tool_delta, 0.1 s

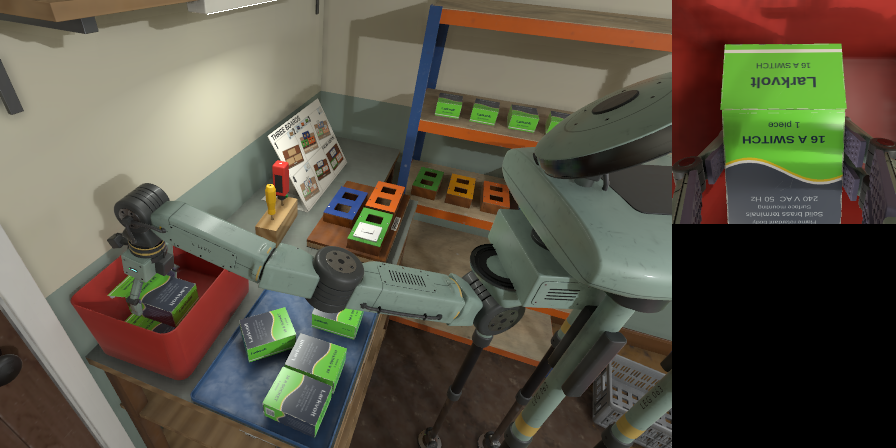R -364 639 562, -18 98 6, 31 0 95, 84. Base. Camera 788, 4 60 80, 100 -6 0

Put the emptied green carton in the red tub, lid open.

R498496545500498500492 B500500500
